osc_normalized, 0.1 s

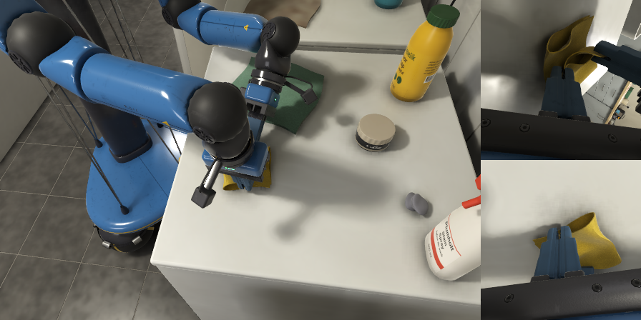R 638 75 30, -4 19 -98, -83 -55 -8, 3. L 576 128 22, 37 -66 -65, 34 -56 76, 2. Camera 902 -106 554, -48 31 -82, 60 80 -5

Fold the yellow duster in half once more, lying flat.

[0.000, 0.000, 0.000, 0.000, 0.000, 0.000, 1.00, 0.015, 0.010, 0.019, -0.002, 0.004, 0.000, 0.74]
